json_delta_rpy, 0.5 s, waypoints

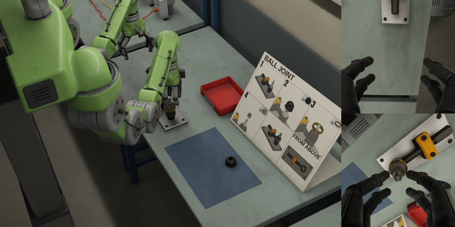R 439 195 116, 0 0 -100, 57 82 0, 29, tips 19 -22 147, 18 23 146, -18 22 147, -18 -22 147. L 413 471 180, 0 -1 -100, -100 0 0, 90, tips 18 53 146, 18 -53 146, -18 -53 146, -18 53 146. Base. Camera -70 -1061 1260, 27 69 -67, 90 -43 -8

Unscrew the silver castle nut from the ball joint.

{"right": {"position": {"x": -4.6, "y": -4.4, "z": 0.1}, "rotation": {"roll": -0.1, "pitch": 0.1, "yaw": -16.7}, "index": {"index_x": 0.0, "index_y": 0.5, "index_z": 0.1}, "middle": {"middle_x": 0.0, "middle_y": 0.1, "middle_z": -0.1}, "ring": {"ring_x": 0.0, "ring_y": -0.1, "ring_z": -0.1}}, "left": {"position": {"x": 0.0, "y": -0.3, "z": -0.2}, "index": {"index_x": 0.0, "index_y": -0.3, "index_z": 0.0}, "middle": {"middle_x": 0.0, "middle_y": -0.3, "middle_z": 0.0}, "ring": {"ring_x": 0.0, "ring_y": 0.3, "ring_z": 0.0}}, "base": {"forward": 0.7, "left": 0.1, "turn_left": 0.0}}
